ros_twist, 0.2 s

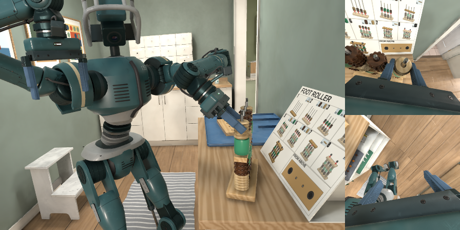R 259 -326 346, 0 0 -100, 0 -100 0, 110. L 566 11 209, 69 26 -68, 35 -94 0, 40. Base. Camera 841 -560 408, -66 71 -25, 74 67 -7

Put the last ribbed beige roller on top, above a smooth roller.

right_twist: {linear: {x: 0.000, y: 0.000, z: 0.000}, angular: {x: 0.00, y: 0.00, z: 0.00}}
right_gripper: {position: 0.110}
left_twist: {linear: {x: 0.000, y: 0.000, z: 0.000}, angular: {x: 0.00, y: -0.03, z: 0.01}}
left_gripper: {position: 0.055}
cmd_vel: {linear: {x: 0.000, y: 0.000}, angular: {z: 0.00}}
